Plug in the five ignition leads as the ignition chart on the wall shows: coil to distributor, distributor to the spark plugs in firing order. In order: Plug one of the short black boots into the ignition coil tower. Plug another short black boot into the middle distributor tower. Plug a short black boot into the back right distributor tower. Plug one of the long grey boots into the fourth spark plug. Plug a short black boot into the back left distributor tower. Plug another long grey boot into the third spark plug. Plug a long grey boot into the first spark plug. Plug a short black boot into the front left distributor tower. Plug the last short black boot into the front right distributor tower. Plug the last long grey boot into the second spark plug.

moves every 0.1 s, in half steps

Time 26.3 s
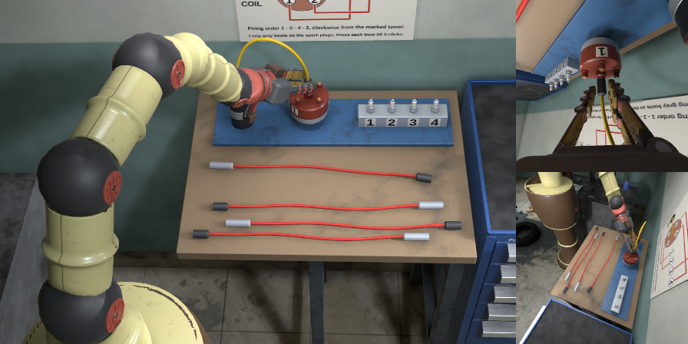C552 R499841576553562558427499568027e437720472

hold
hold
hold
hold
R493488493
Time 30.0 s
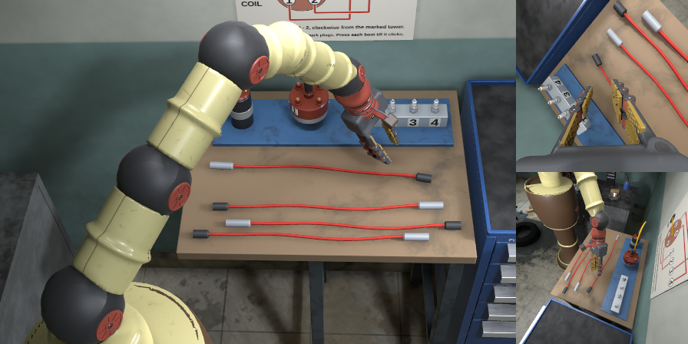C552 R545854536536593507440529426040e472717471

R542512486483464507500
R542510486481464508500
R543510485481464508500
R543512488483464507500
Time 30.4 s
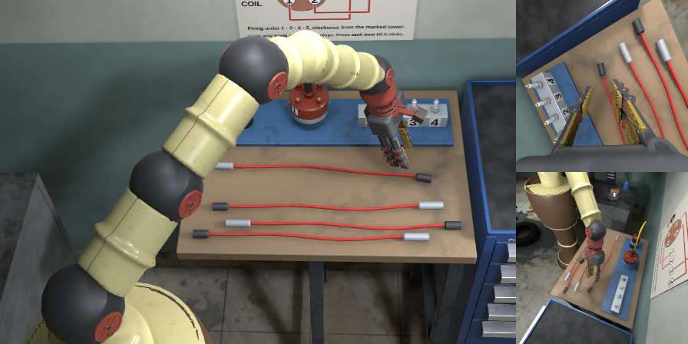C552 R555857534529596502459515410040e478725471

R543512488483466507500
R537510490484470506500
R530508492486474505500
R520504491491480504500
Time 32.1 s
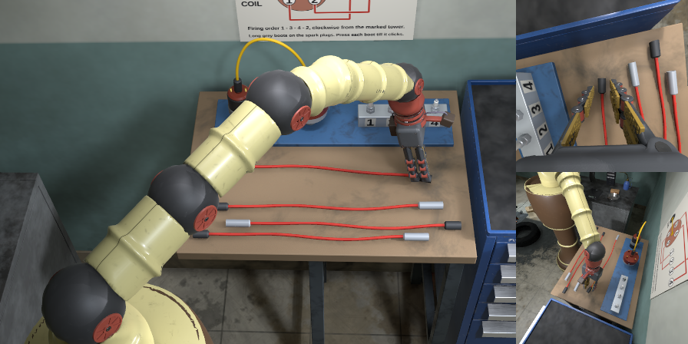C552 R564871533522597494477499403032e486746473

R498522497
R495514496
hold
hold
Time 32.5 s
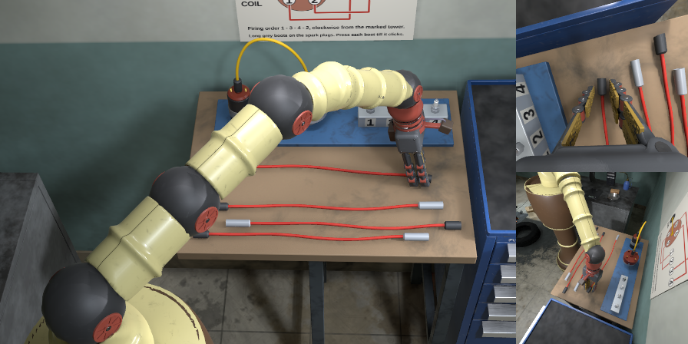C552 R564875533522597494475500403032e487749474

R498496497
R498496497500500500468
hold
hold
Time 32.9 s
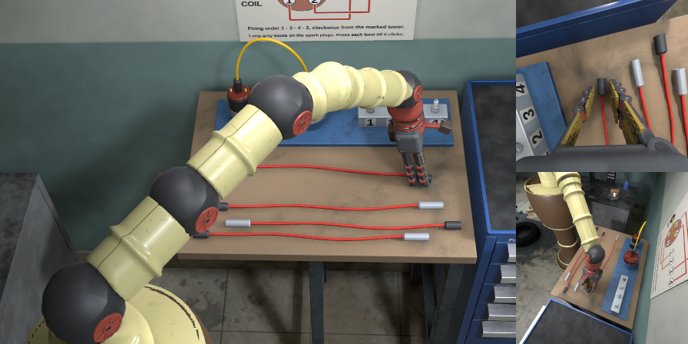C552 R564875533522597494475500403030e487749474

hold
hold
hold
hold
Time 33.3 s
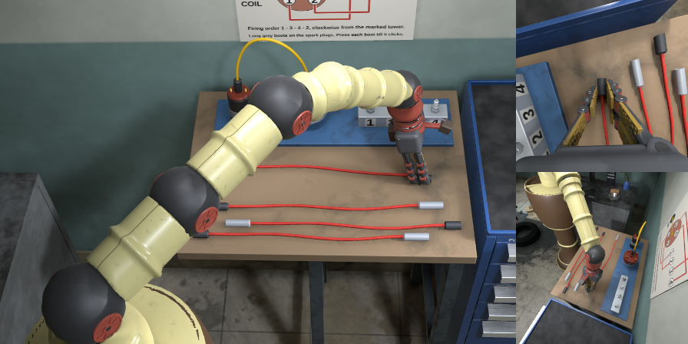C552 R564875533522597494475500403019e487749474

hold
hold
hold
hold
hold
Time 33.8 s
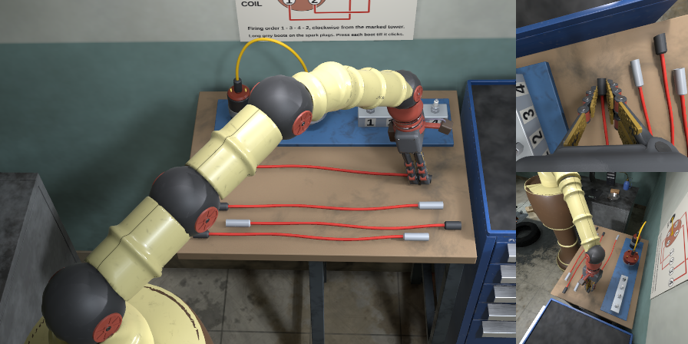C552 R564875533522597494475500403018e487749474

R498490497
R497482499501500502500
R494470502506500506500
R489464505511502509500
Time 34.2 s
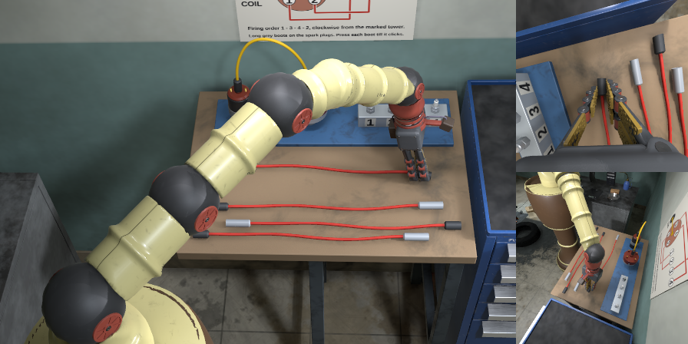C552 R564871533520598496475501403018e487747473

R484458508517502515500
R477456513522502522500
R476456518525504526500
R477458520529504529500
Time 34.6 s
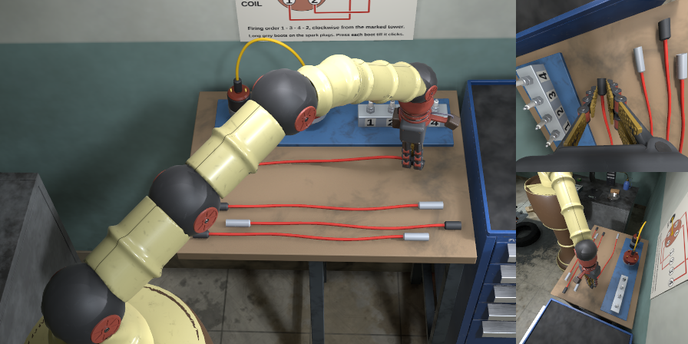C552 R560863537506599511471512405018e489740468

R477460523530504530500
R477460523532504529500
R475458524532502529500
R474456522532502529500
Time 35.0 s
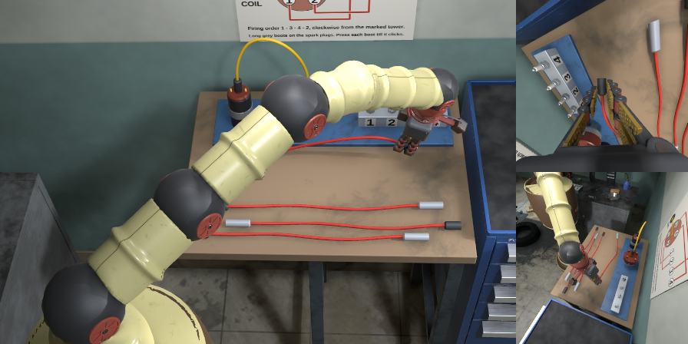C552 R556856542487594531465525410018e492738463

R473456521532504529500
R473456518529504529500
R473456518529504529500
R472458519532504529500
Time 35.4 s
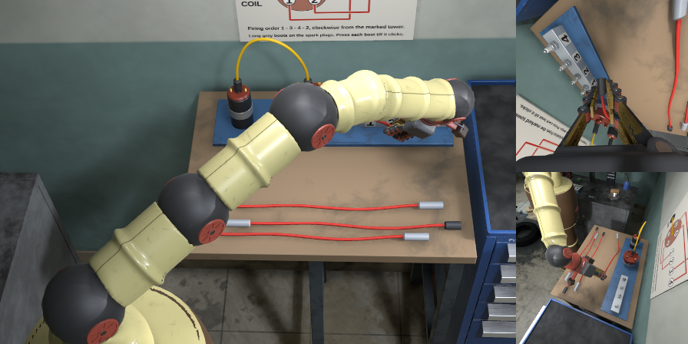C552 R551847546471582550457535417018e496738459

R472460519532504529500
R472462519532502529500
R468464524532502529500
R458468531530504530500
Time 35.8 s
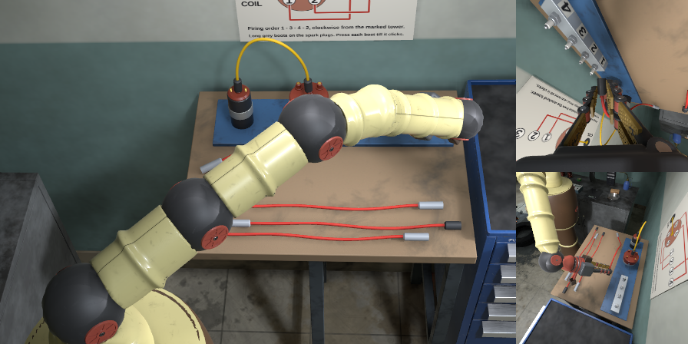C552 R545841551458562566447542427018e499742456

R444472542527504530500
R432476553527504530500
R418484560521506532500
R413490564512506533500
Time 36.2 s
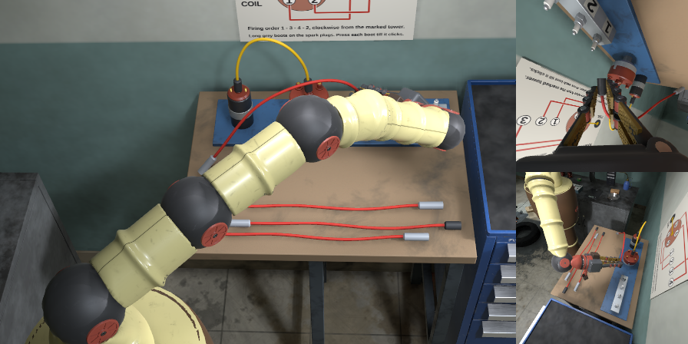C552 R531837563450541576435541436018e498746459

R415492567502506535500
R425494565495508535500
R435498558491508537500
R446500549489508537500
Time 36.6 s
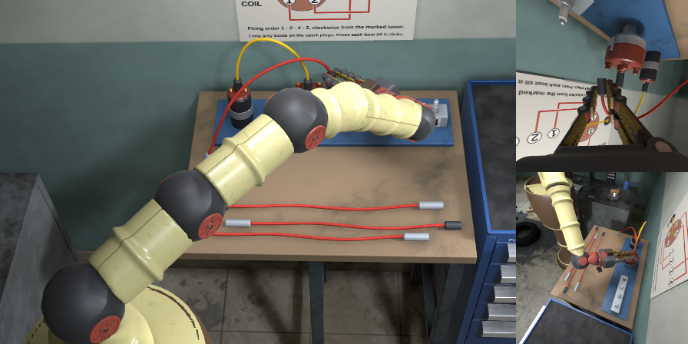C552 R517837576445530577424520438018e493750467

R459504535489506534500
R471506525490506528500
R481506515495504521500
R488502508496502512500
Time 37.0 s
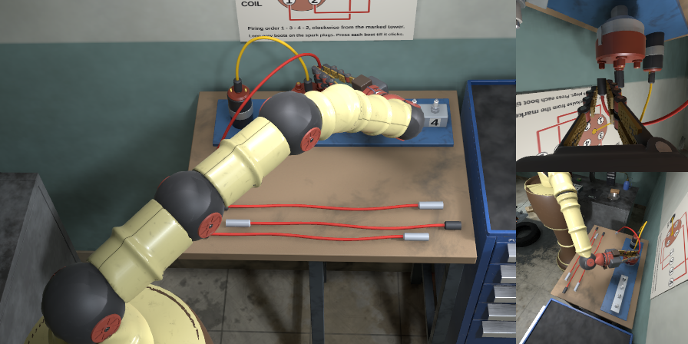C552 R512840582442525578420502440018e490757471

R494498502499502506500
R497494499
R496496498
hold
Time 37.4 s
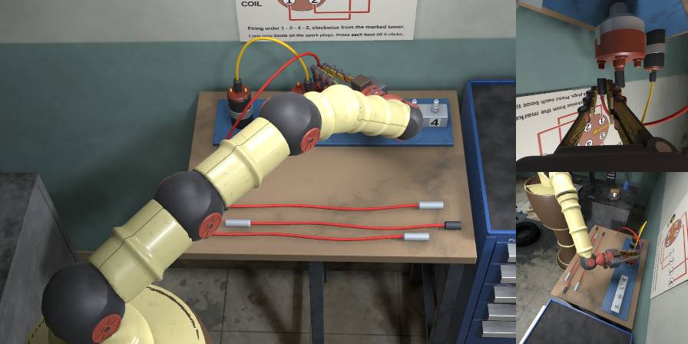C552 R512840583442524578420500440018e490758472

hold
hold
R499502496498500501500
R498510494
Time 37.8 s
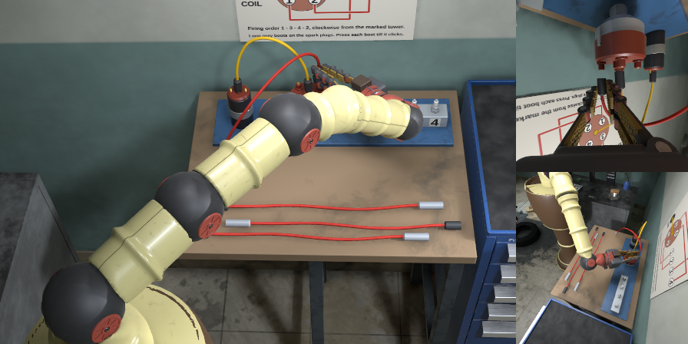C552 R512840582442525578420500440018e490758472

R498518494
R497520495
R498520497
R498518497
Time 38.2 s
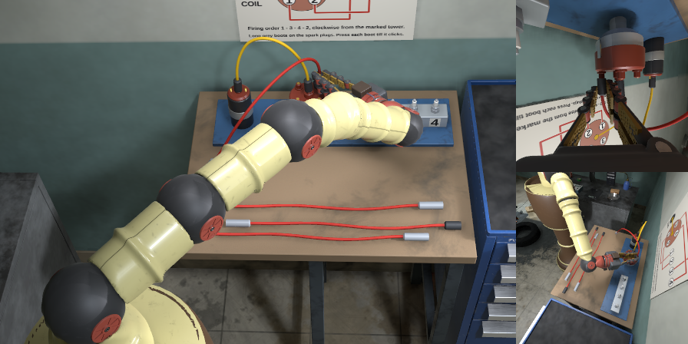C552 R512845582442524578420499440018e491762472

R496520493
R494522494
R494524494
R494526494
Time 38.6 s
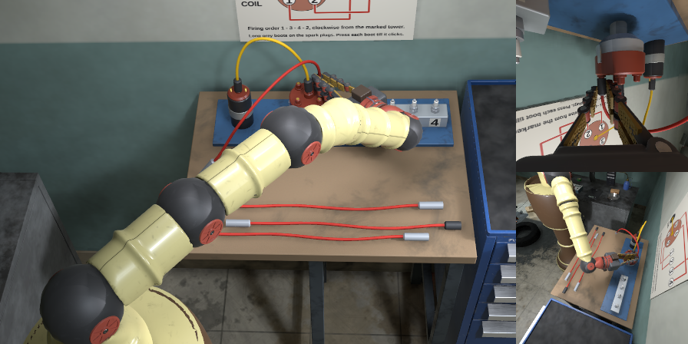C552 R512847582442523578420500441018e491766472

R494524494494500499500
R494516494
R497504495
R498494497
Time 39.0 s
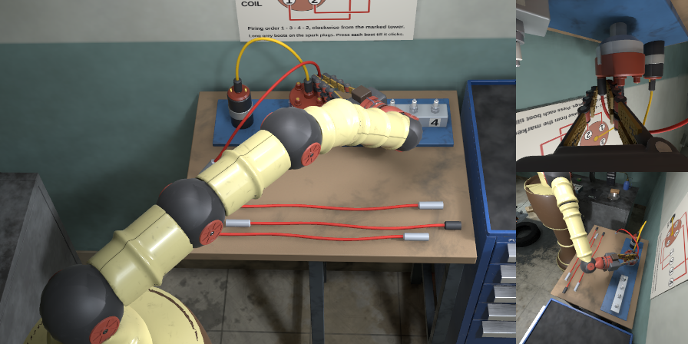C552 R512847582442523578420500440018e491767472

R498490497
hold
hold
hold
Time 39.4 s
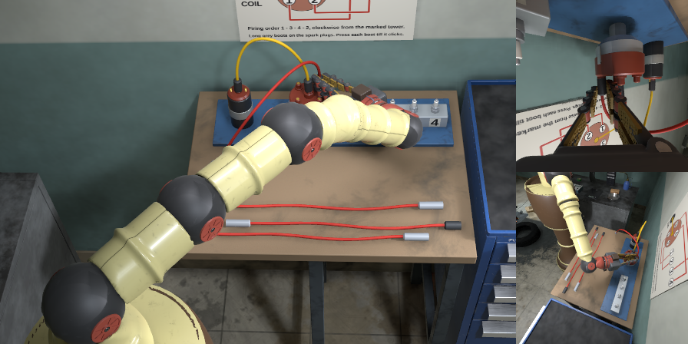C552 R512847582442525578420499440018e491764472

R498492497500500500514
R498492497500500500509
hold
hold
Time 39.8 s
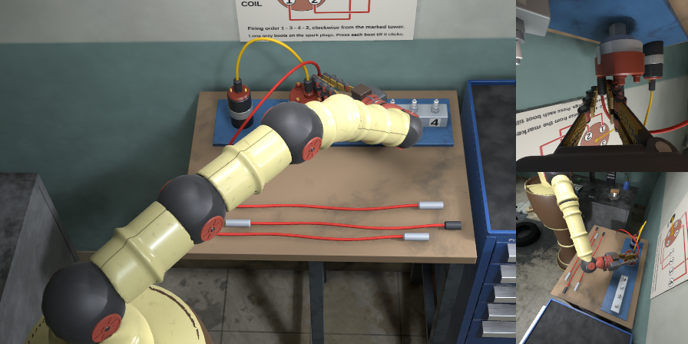C552 R512847582442525578420499440019e491764472

hold
R498494497
hold
hold
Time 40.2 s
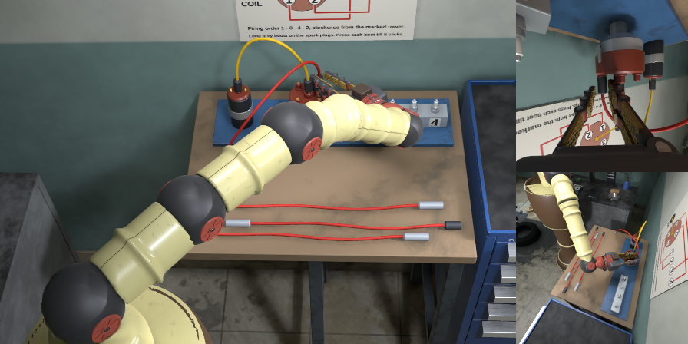C552 R512846582442525578420499440027e491764472

hold
R497496495
R499494491
R504490485
R509486474
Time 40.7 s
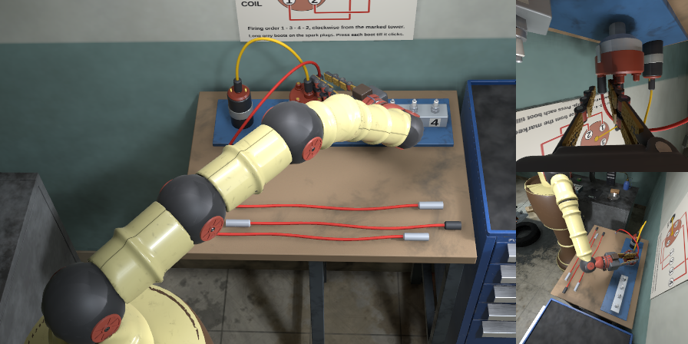C552 R513846581442525578420499440027e491763471

R508484466497502502500
R496486452492508506500
R481484443487512506513
R456488435482516510500
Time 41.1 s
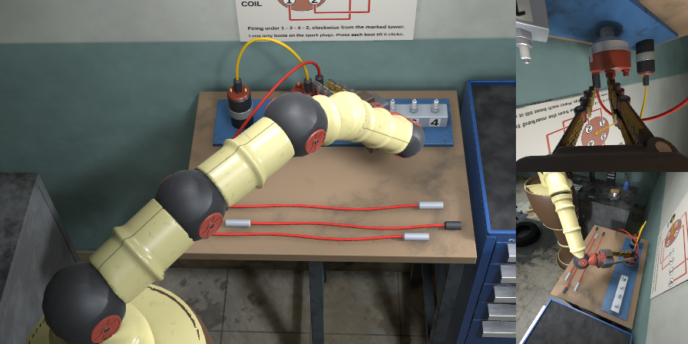C552 R513844572446527579417494445027e492752468

R435490433477520513500
R423498432474522515500
R420502431474522515500
R420504431472522516500
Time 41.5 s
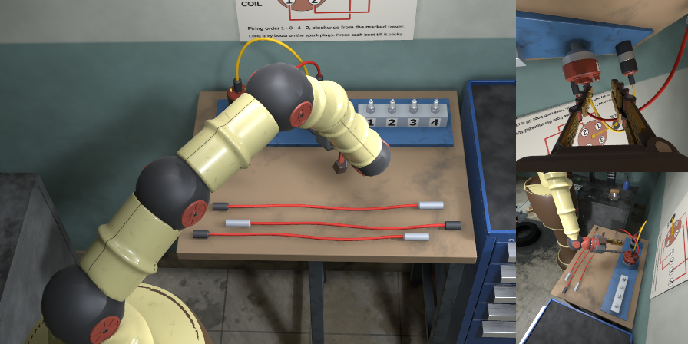C552 R499844558456536582410477462040e486731464

R422502427472522516500
R421504430472522516500
R420512436472522516500
R418520447471524515500
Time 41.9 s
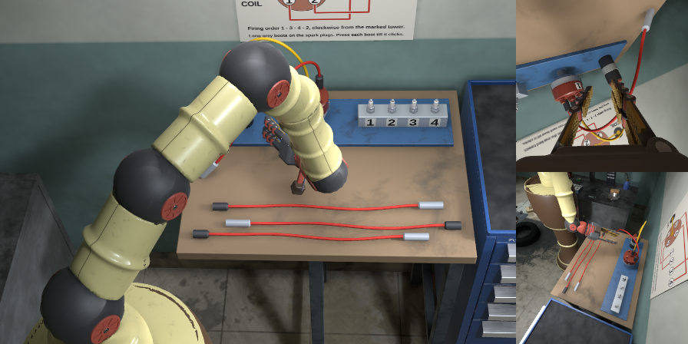C552 R483846544465547581409462484040e478716461

R415528456473524513500
R409532465474522515500
R405534470472522516500
R407534473472524516500
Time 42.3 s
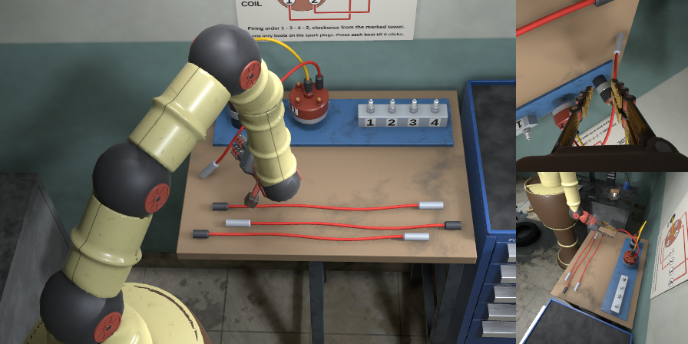C552 R465853537474559576413451508040e467711465

R409534472474524515500
R417532474477520513500
R431526479481518511500
R451518485486512507500
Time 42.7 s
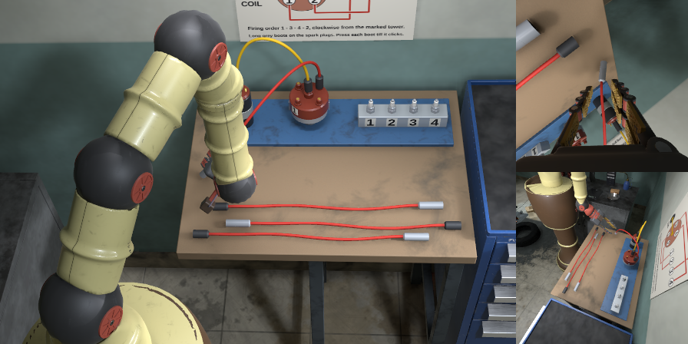C552 R448860532479569569421446530040e454709472

R470512491492508506500
R487506495495504503500
R497502495
hold
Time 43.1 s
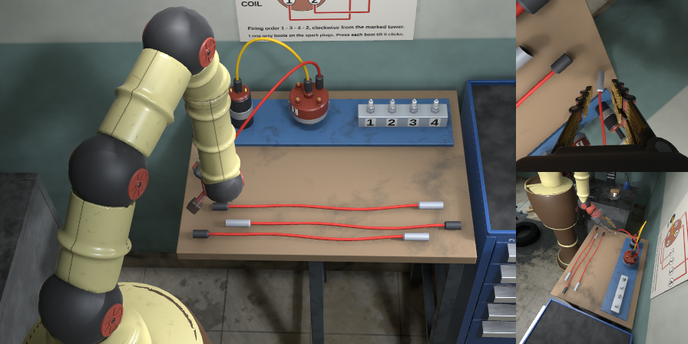C552 R444862531480571567424446535040e451709474

hold
R496496498
hold
hold
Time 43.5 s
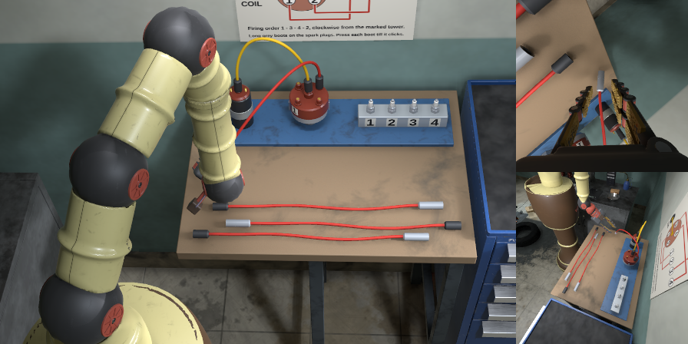C552 R444862531480571567424446535040e451709474

R497498499497504502500
R497502502493510504500
R494506506490518507500
R491510511488522508494
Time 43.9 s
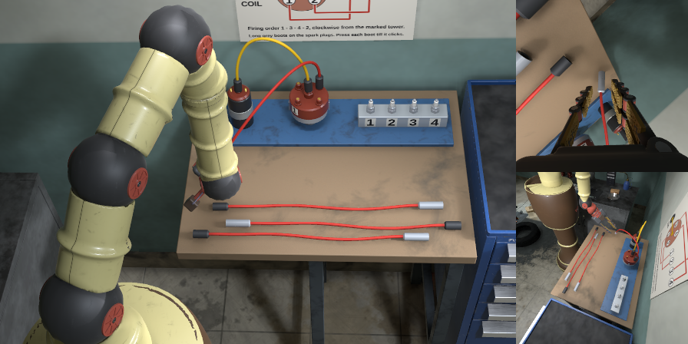C552 R444863532482574565428445542040e449709475

R491518518490518507500
R494524523493510504500
R496526522497504502504
R496522519500502500500
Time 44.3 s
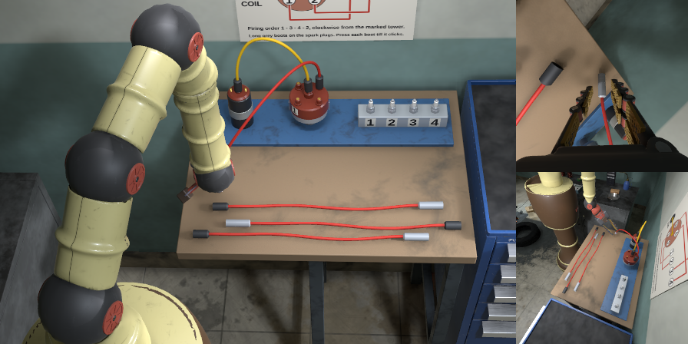C552 R442869537485576563434445551036e446712479

R495516511
R494508506
R497502502
hold
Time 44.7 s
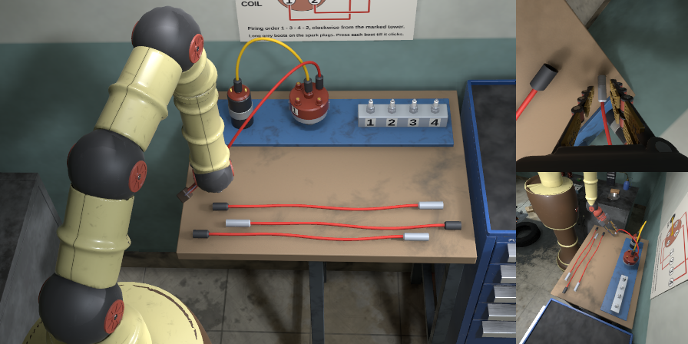C552 R442872539485576563434445552034e445715481

hold
R499496498500500500466
hold
hold
R498496497
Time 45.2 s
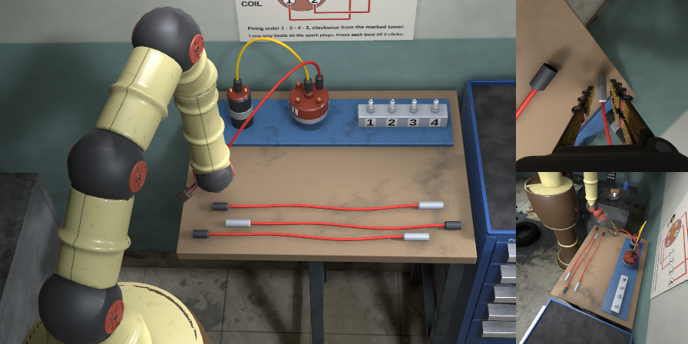C552 R442872539485576563434445552031e445716481

hold
hold
hold
hold
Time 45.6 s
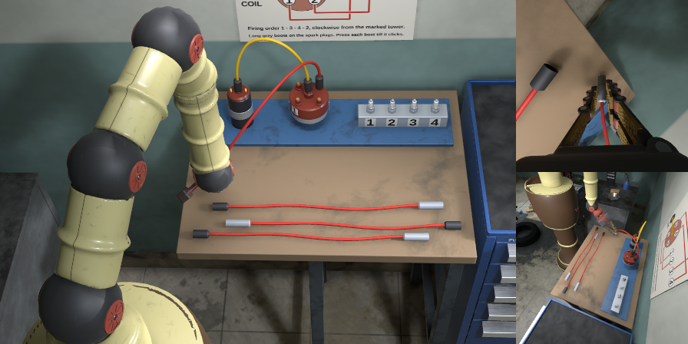C552 R442872539485576563434445552017e445715481

hold
hold
hold
hold
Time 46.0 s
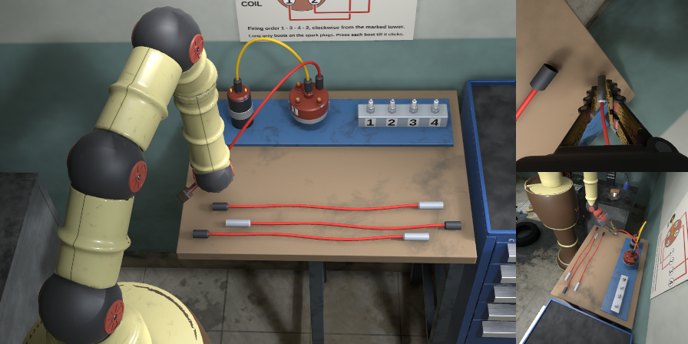C552 R442872539485576563434445552016e445715481

hold
hold
R499496498
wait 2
R501490497
R506482498501498497500
R522472497499496496500
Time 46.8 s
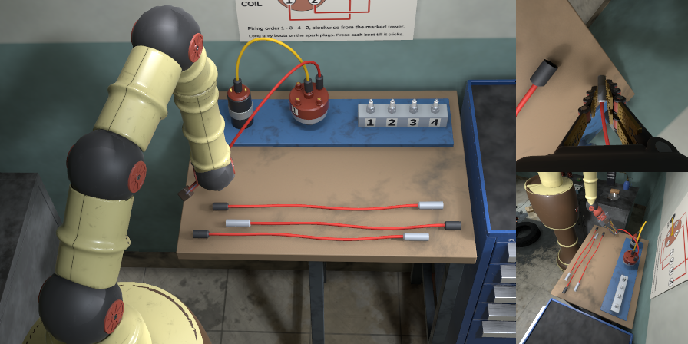C552 R443870539486576563433446551016e445714480

R541468496498494494500
R567464499499492491500
R587464500498490487500
R598468499497488485500
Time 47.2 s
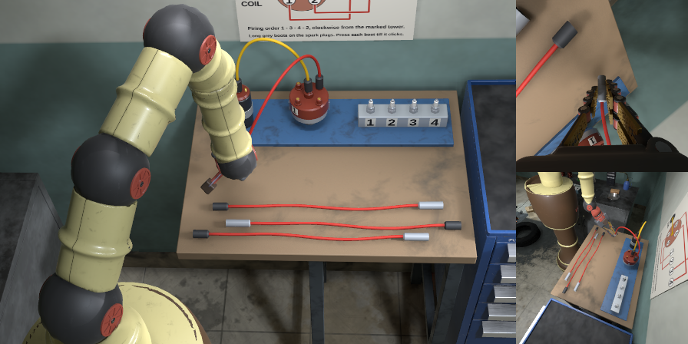C552 R458863539487578561426451547016e451709474

R603474496496486483500
R607474498497484481500
R609472501497486481500
R610474503497486481500
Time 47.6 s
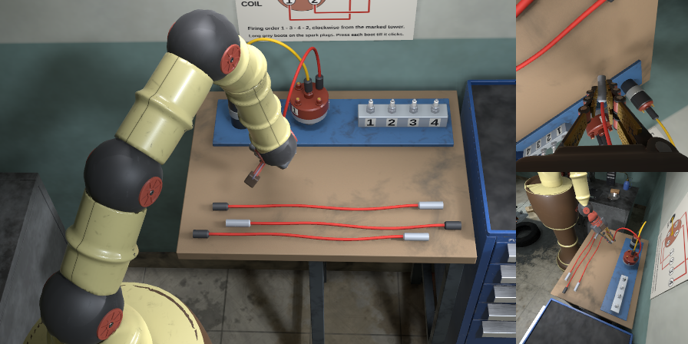C552 R481858539490581558416462539016e461706467

R609478501498486482500
R606478503498486482500
R605476506498486482500
R604476514497486481500
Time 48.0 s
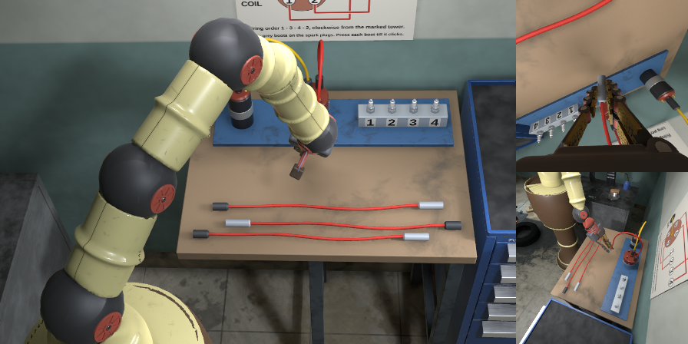C552 R504854541494583555408473530016e469707463

R604478522497486481500
R604478529498488482500
R604478533500490483500
R601476535505496482500
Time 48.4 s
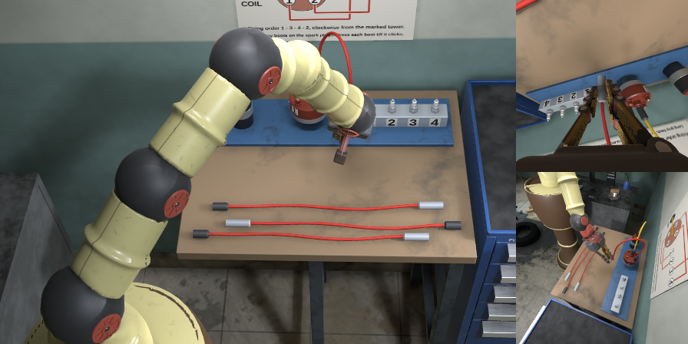C552 R526851547499584554404485522016e476711462

R597472536509500484500
R599468539512506485500
R605468540514510485500
R606472539517512486500
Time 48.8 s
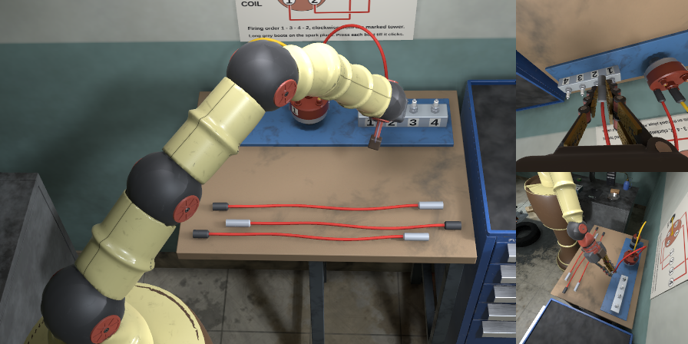C552 R547846556510579560404493525016e481718462

R603476539520512487500
R601480535519512485500
R596482534519512485500
R581488537519512485500
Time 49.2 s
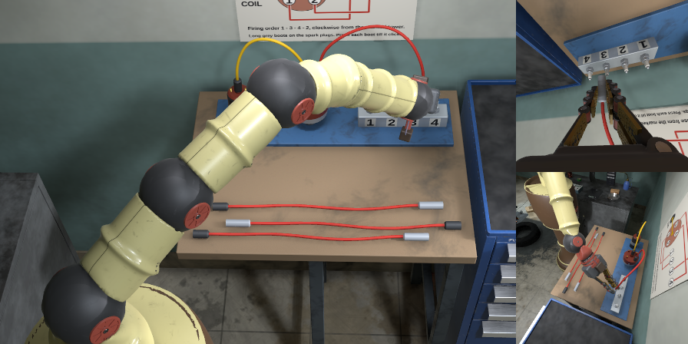C552 R568842564521570568405498532016e488729463

R565494538518512488500
R544504533517512489500
R527508525514510488500
R510508515510508491500
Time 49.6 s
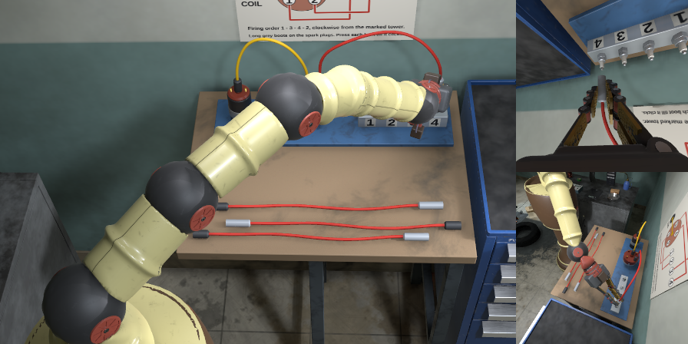C552 R578844571531561573408502538016e490739465

R500502507508504494500
R494498502
hold
R494496499
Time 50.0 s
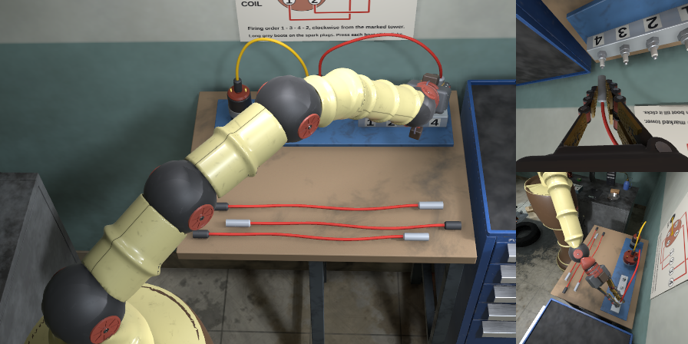C552 R578845572533559574408502539016e490741466

hold
hold
hold
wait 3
R494494494
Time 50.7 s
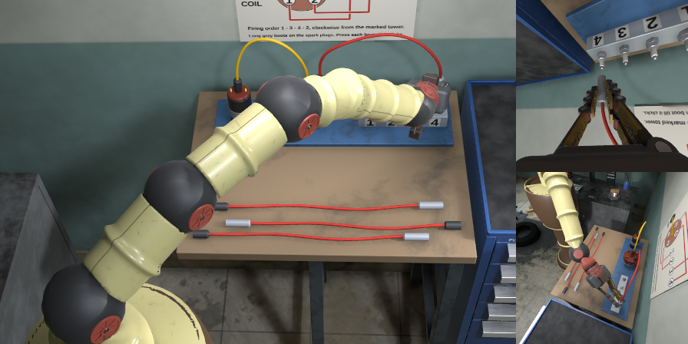C552 R578845572533559574408502539016e490741466

Re503502508
hold
hold
R494502494
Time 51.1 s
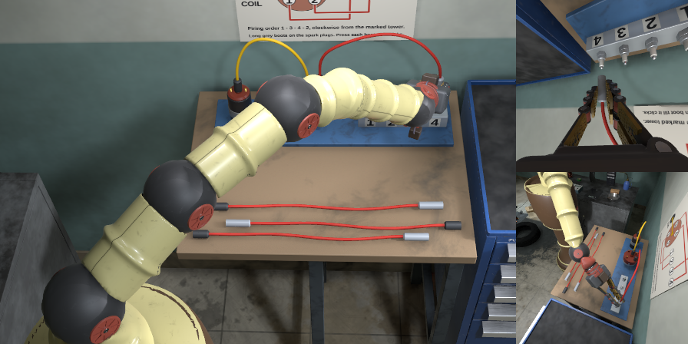C552 R577845572533559574408502539016e490741466

R493508493501502502500
R493514493
R496516493503500501500
R496518493
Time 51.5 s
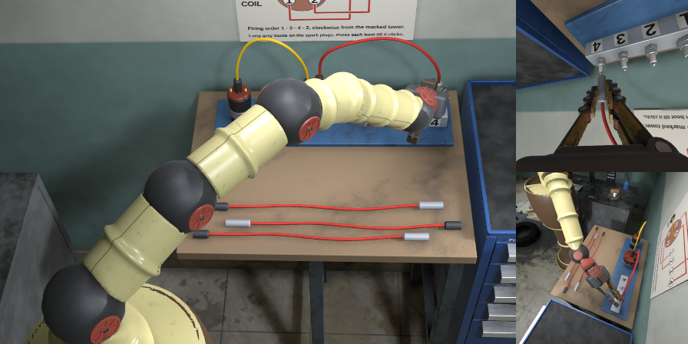C552 R577849571533559574408501540016e490743466

R497518495
R497518495
R497518495
R493520493
